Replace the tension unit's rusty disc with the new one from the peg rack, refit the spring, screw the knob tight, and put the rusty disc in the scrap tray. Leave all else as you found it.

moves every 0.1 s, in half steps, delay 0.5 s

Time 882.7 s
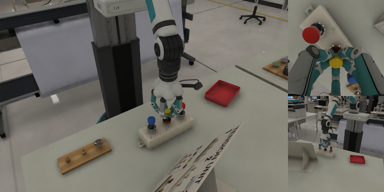C537 R514629395500600500419500441022t500481646i518494646m511516646r488515646l482494646e489496465

R497496501500396500500
R497496501500396500500
R497496501500396500500
R500496500500394500500m493487492r509490493l513507493
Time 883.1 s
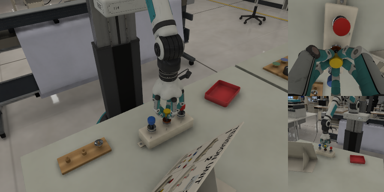C537 R514629395500600500485500401022t500481646i518494646m511516646r488515646l482494646e489496466

R500496500500394500500
R500496500500396500500
R499496502500396500500
R499496502500396500500
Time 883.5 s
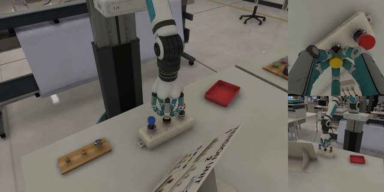C537 R514629395500600500560500420022t500481646i518494646m511516646r488515646l482494646e489496466

R499496502500394500500
R499496502500394500500
R499496502501396498500
R499496502501396498500
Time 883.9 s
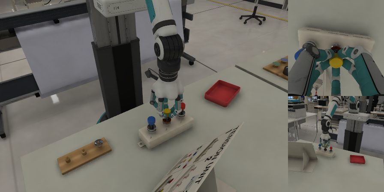C537 R514628395500600500599500486022t500481646i518494646m511516646r489515646l482494646e489496465

R497496501500396500500
R497496501500394500500
R499496502500396500500
R499496502498424499500
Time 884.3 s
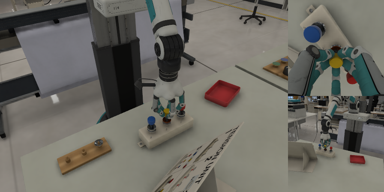C537 R514628395500600500579500561022t500481646i518494646m511516646r489515646l482494646e489496466

R497496501500464500500
hold
hold
hold
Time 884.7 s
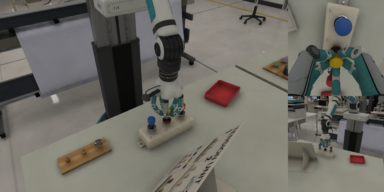C537 R514628395500600500512500599022t500481646i518494646m511516646r489516646l482494646e489496465

hold
R497494501t500508496r507488493l513506492
hold
hold
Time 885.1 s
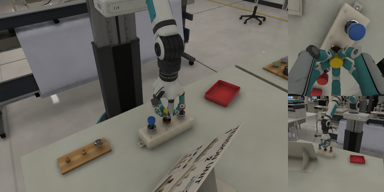C537 R514628395499600500487500599022t500481646i518494646m511516646r489516646l482494646e489496466

Rt500506497i490504495m494491494r505492495l510504495
R497494501499502497500t500502500i497501499m498497499r502498499l503501499
R497494501499506497500t500499500i501500500m501500500r500501500l499500500
R497494501500514500500
R497496501502548501500t500499499i501500499m500500499r500500499
R499498502500584500500m500501499r499500499l500500499
R499498502500600500500t500497500i503499500m501503500r498502500l497499500
R497498501500604500500t500497500m502503500r497502500l496498500
